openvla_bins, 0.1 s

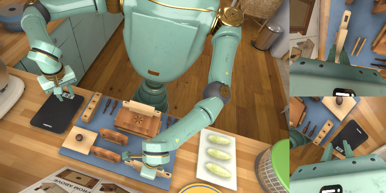R -312 -5 671, -9 58 81, -79 46 -41, 34. L 13 275 654, -9 58 81, 28 -77 58, 14. Base. Camera 758, 9 -58 -81

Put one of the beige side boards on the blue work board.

128 128 128 128 128 128 78 128 129 128 128 128 128 71 128 128 128
